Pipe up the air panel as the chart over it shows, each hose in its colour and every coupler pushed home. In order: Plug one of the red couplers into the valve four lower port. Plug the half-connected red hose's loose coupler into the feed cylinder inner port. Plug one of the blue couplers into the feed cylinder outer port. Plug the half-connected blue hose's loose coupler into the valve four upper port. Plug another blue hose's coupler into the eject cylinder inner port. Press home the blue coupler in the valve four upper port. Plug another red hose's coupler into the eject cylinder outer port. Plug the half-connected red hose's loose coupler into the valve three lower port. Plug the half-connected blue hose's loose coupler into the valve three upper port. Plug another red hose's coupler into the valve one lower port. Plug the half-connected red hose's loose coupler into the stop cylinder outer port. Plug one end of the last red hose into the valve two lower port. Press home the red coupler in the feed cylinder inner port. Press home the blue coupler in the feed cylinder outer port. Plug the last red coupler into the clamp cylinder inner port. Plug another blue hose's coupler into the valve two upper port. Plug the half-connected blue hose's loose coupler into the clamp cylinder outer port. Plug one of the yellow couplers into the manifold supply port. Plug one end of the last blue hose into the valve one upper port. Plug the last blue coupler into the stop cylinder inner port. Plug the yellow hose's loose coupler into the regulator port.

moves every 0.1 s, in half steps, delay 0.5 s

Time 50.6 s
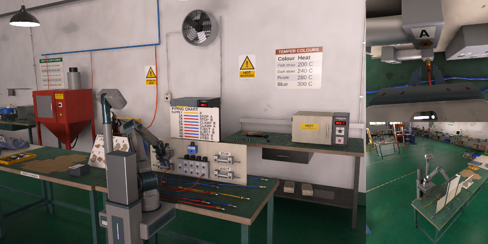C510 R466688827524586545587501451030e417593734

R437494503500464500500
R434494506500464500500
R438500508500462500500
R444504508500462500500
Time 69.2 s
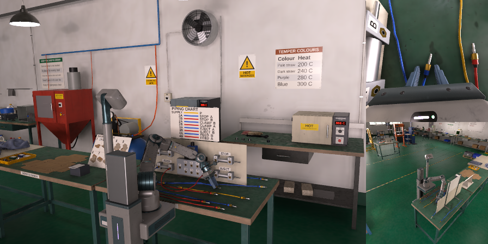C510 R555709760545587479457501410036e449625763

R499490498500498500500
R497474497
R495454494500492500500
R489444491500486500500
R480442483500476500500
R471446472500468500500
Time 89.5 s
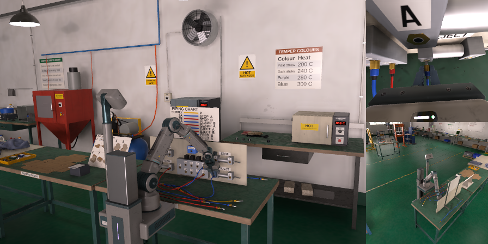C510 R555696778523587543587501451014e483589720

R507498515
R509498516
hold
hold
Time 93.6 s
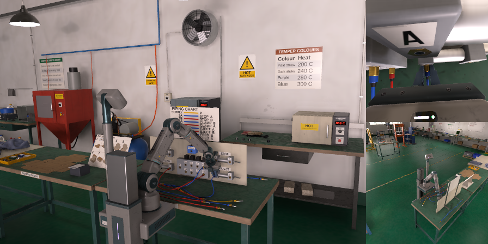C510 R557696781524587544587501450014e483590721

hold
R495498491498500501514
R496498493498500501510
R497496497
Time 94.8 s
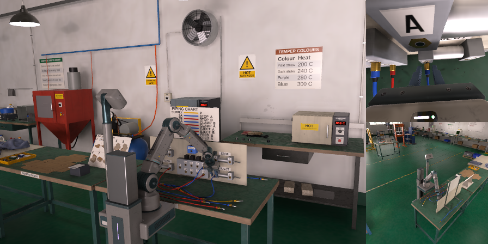C510 R555696779524587544587501451025e483589720

hold
hold
R500502500500502500500
R501502502500504500476
R500502503
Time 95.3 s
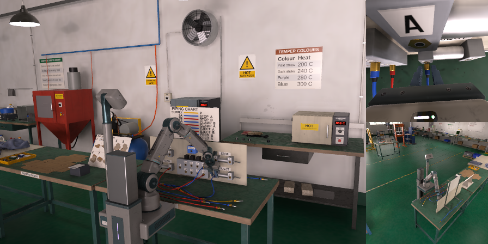C510 R556696779524587544587501451024e483589720

hold
hold
hold
hold
R505500509
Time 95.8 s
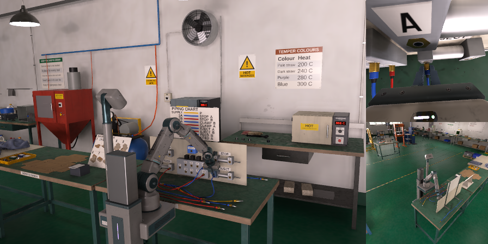C510 R556696779524587543586501449014e483589720

R509500516
R510500518
R511500517
R509502514
R509502514
R507502515
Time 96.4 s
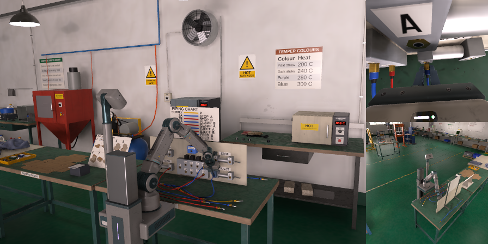C510 R556696779524587543586501450014e483590721

hold
hold
hold
R505500509
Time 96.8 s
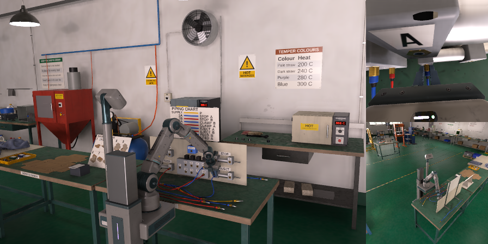C510 R557696780524587543586501450014e483591722

R502500506
R500500500
R496500495
R495500491
R494500490
R492500488
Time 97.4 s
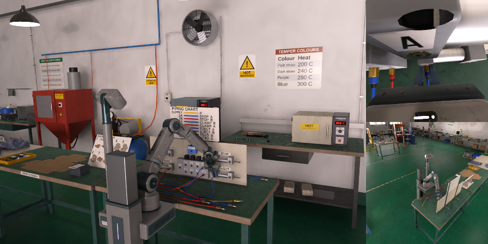C510 R557696781524587542586501450014e483591722

hold
R494500490
hold
hold
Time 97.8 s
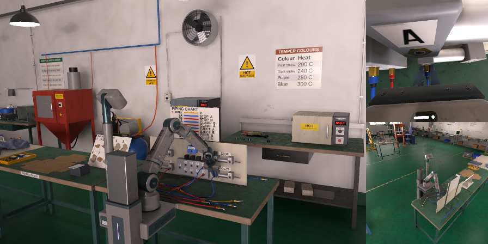C510 R557696781525586544586501449014e483590721

R494500492
R494500492498500501515
R494500492498500501510
hold
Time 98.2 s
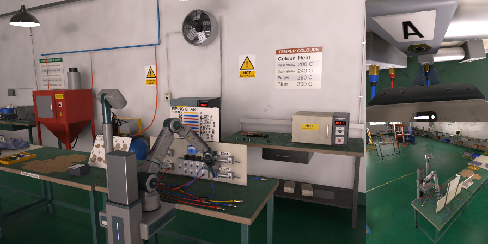C510 R556696780525586544586501449014e483589720

hold
hold
hold
R493502485
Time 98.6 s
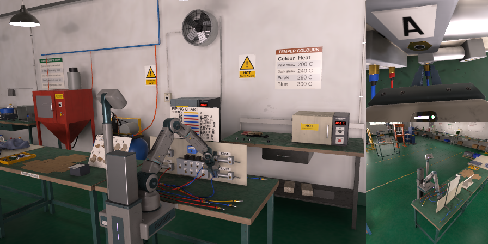C510 R556696779525587544586501449029e483589720

R485504470500498500497
R483502462500498500507
R484502466
R489502478
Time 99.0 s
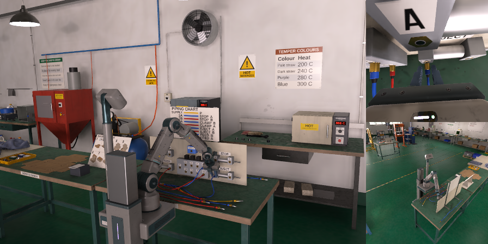C510 R555696779525587543586501449024e483589720

hold
hold
R500500500500500500489
hold
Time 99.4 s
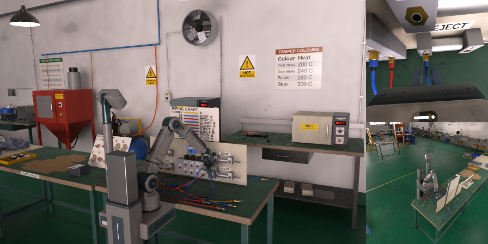C510 R553697773524587544587501450021e483587716

R498500501
hold
hold
hold
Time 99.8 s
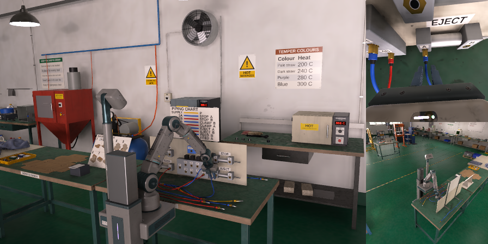C510 R552697771524587544587501450021e482586714

hold
R500500500500500500503
R500500500500500500503
R500500500500500500503
R500498500500500500497
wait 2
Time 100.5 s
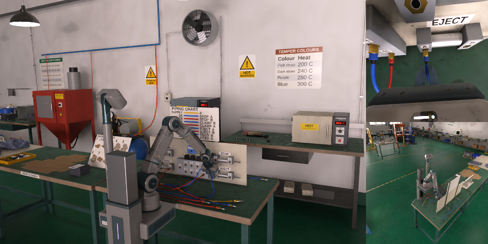C510 R551697772524587544587501450009e482586714

hold
hold
R504502505
R508504509
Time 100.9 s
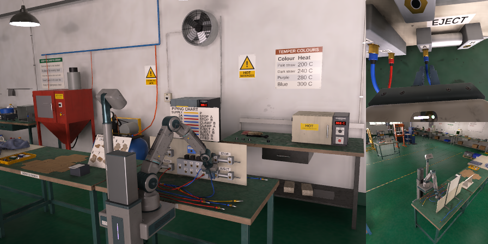C510 R551697772524587544587501450013e482586714

R509504511
R506502510
R506500510
R506500510500500500497
R508498512
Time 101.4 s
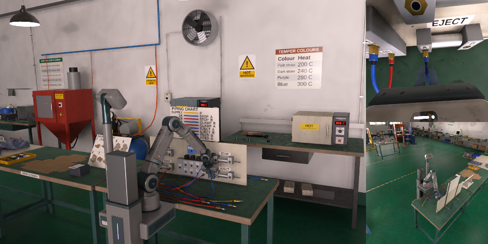C510 R552697772524587544587501450008e482586714

R507498515
hold
hold
hold
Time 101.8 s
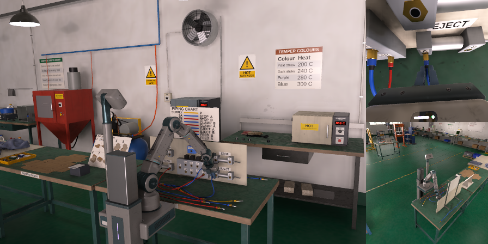C510 R553698774524587543587501450009e483587716

R506498513
R507498518
R508498519
R508498522
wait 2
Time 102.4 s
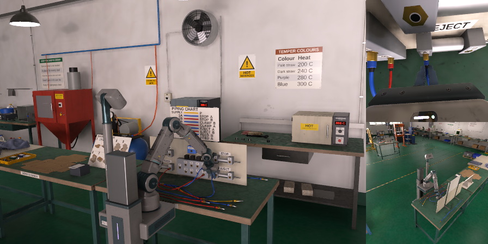C510 R553697775523587543587501450009e483588717

R507498515
R506498510505500496500
R502498506
R500498500
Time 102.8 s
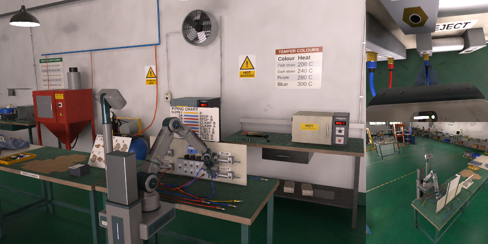C510 R553697775523588542587501450009e483588718

hold
R500498500
hold
hold
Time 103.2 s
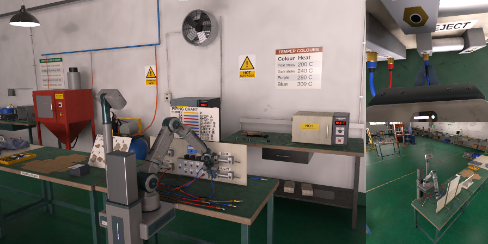C510 R553697775524587542587501450009e483588718

hold
hold
R500496500
hold
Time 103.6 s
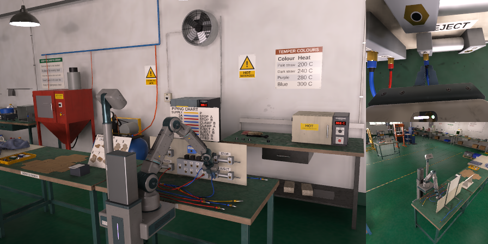C510 R553697775524587543587501450009e483587716

hold
R497496497
R495496494
R494498492
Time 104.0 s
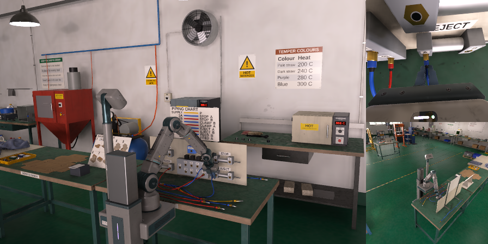C510 R553697775524587544587501450009e483587716

R495498494
hold
R497498497
hold
hold
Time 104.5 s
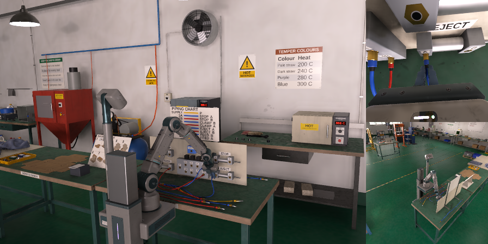C510 R553697774524587543587501450008e483587716

R495498494
R494498490
R492498488
R494498487500500500490
R494498487
hold
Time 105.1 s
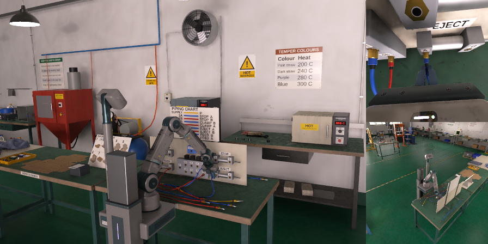C510 R553697774525587544587501450007e483587715

hold
hold
hold
R499500493498500501515
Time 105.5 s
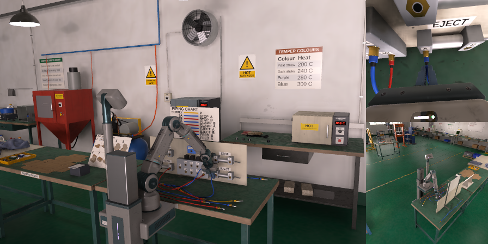C510 R552697773525586544587500450006e483586714

R503500497498502501504
hold
R498500504
hold
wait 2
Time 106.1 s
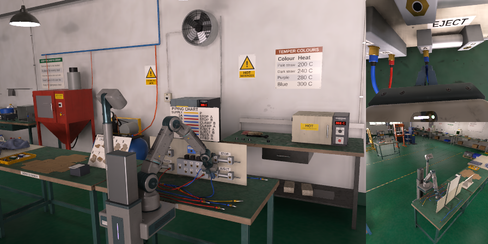C510 R552697773525586544587501450008e483586714

hold
hold
hold
hold
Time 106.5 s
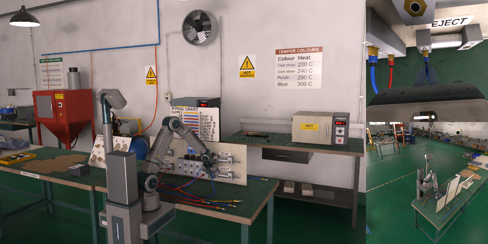C510 R552697772525587543586501449009e483586714

R502500499e497502505
hold
R502500499
hold
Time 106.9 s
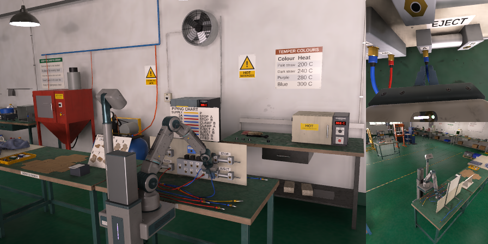C510 R552697772525587543586501449009e483586714

R500500500
hold
R504502505
R505502509
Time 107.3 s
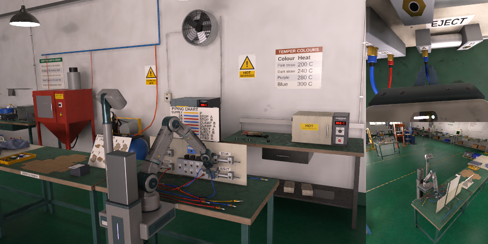C510 R552697772525587543586501449009e482586715

R506502513
R506502513
R507500515
R509498514
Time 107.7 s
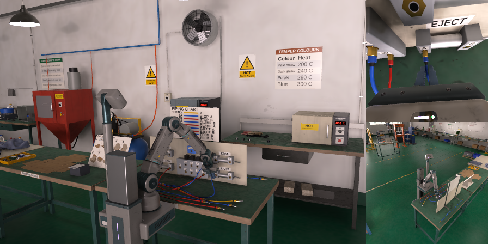C510 R552697772525587543586501449009e482586715

R511496517502500499497
R510498518502500499507
R511498519
hold
